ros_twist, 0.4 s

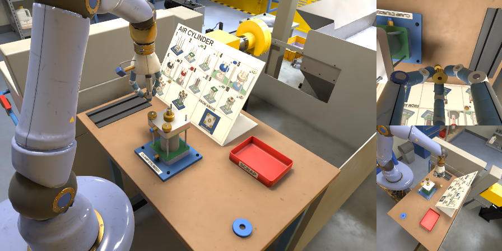R 467 197 151, 0 0 -100, 50 86 0, 21, tips 0 -17 146, 17 9 146, -17 9 146. Base. Camera 1 -407 646, 57 52 -64, 69 -72 3

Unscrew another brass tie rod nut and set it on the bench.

twist: {linear: {x: 0.000, y: -0.002, z: -0.089}, angular: {x: 0.01, y: 0.00, z: -0.67}}
gripper: {position: 0.006}
thumb: {thumb_x: 0.000, thumb_y: -0.005, thumb_z: 0.003}
index: {index_x: 0.009, index_y: 0.005, index_z: 0.006}
middle: {middle_x: -0.010, middle_y: 0.006, middle_z: 0.005}
cmd_vel: {linear: {x: 0.000, y: 0.000}, angular: {z: 0.000}}
